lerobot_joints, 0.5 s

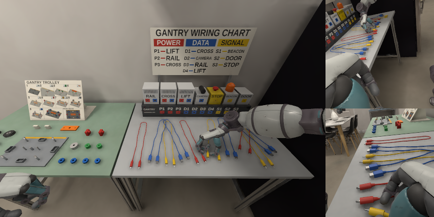R joints -65 126 53 90 152 -59 -61, 565 -251 0, -58 16 -80, 27 96 0, 12, tips 25 36 133, 26 81 135, 8 54 93. L joints 88 116 -86 134 126 -54 -55, 295 413 142, -22 -13 -97, -51 86 0, 11, tips 24 -36 133, 26 -81 135, 8 -54 93. Torso joints 479. Base. Head 0 37. Camera 203 0 605, 80 0 -60, 0 -100 0
{"right_j1.pos": -64.9, "right_j2.pos": 126.1, "right_j3.pos": 52.7, "right_j4.pos": 90.3, "right_j5.pos": 151.6, "right_j6.pos": -59.3, "right_j7.pos": -61.5, "right_grip.pos": 10, "right_thumb_x.pos": 24.7, "right_thumb_y.pos": 35.6, "right_thumb_z.pos": 133.3, "right_index_x.pos": 26.1, "right_index_y.pos": 81.1, "right_index_z.pos": 135.3, "right_middle_x.pos": 8.4, "right_middle_y.pos": 54.3, "right_middle_z.pos": 93.4, "left_j1.pos": 88.1, "left_j2.pos": 115.6, "left_j3.pos": -85.6, "left_j4.pos": 134.1, "left_j5.pos": 126.4, "left_j6.pos": -54.3, "left_j7.pos": -54.9, "left_grip.pos": 10, "left_thumb_x.pos": 24.2, "left_thumb_y.pos": -35.7, "left_thumb_z.pos": 133.3, "left_index_x.pos": 26.1, "left_index_y.pos": -80.9, "left_index_z.pos": 135.1, "left_middle_x.pos": 8.5, "left_middle_y.pos": -54.2, "left_middle_z.pos": 93.4, "t1.pos": 478.7, "forward.pos": 0.0, "left.pos": 0.0, "turn_left.pos": 0.0, "pan.pos": 0.0, "tilt.pos": 37.1}

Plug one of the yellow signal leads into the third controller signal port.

{"right_j1.pos": -65.0, "right_j2.pos": 126.1, "right_j3.pos": 52.7, "right_j4.pos": 90.3, "right_j5.pos": 151.6, "right_j6.pos": -59.2, "right_j7.pos": -61.5, "right_grip.pos": 3, "right_thumb_x.pos": 24.2, "right_thumb_y.pos": 40.2, "right_thumb_z.pos": 133.3, "right_index_x.pos": 27.3, "right_index_y.pos": 71.7, "right_index_z.pos": 135.4, "right_middle_x.pos": 8.4, "right_middle_y.pos": 54.2, "right_middle_z.pos": 92.9, "left_j1.pos": 88.1, "left_j2.pos": 115.5, "left_j3.pos": -85.6, "left_j4.pos": 134.1, "left_j5.pos": 126.4, "left_j6.pos": -54.3, "left_j7.pos": -54.9, "left_grip.pos": 10, "left_thumb_x.pos": 24.1, "left_thumb_y.pos": -35.8, "left_thumb_z.pos": 133.3, "left_index_x.pos": 25.7, "left_index_y.pos": -80.4, "left_index_z.pos": 135.3, "left_middle_x.pos": 8.4, "left_middle_y.pos": -54.3, "left_middle_z.pos": 93.8, "t1.pos": 478.6, "forward.pos": 0.0, "left.pos": 0.0, "turn_left.pos": 0.0, "pan.pos": -0.2, "tilt.pos": 37.1}
